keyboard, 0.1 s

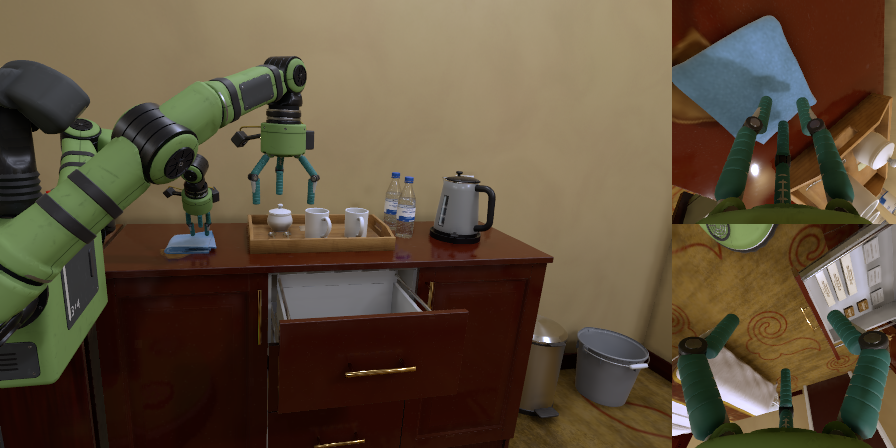R -94 177 800, 0 100 0, -22 0 98, 102. L -398 379 1254, -10 88 46, -20 -47 86, 34. Camera 659, 1 26 96, 100 -5 0

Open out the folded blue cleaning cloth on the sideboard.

L> f4
